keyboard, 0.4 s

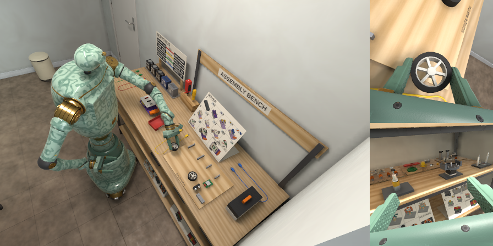R -394 1299 738, 100 7 6, 7 -19 -98, 110. L 30 1105 789, 27 76 -59, -69 -27 -67, 59. Base. Camera 2033, 7 74 67, 100 -9 0

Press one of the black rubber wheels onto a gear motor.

L> a10 r7 w58 k1 q6 j15 x11
